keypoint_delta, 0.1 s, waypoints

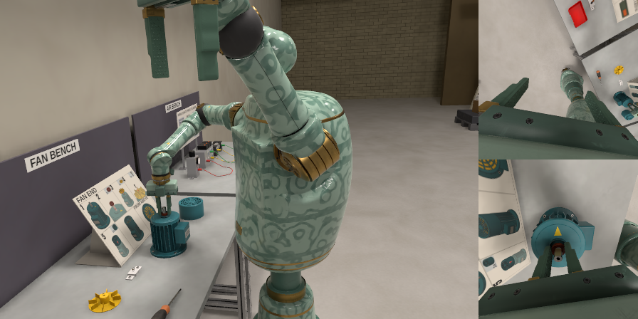R -317 571 1319, -1 100 0, 100 1 0, 25. L -69 14 448, 0 100 0, -58 0 81, 110. Base. Camera 732, -1 28 96, 100 5 0

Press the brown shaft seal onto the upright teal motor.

R500502501525500498476499498 L500500500501500501501500501 B500500500
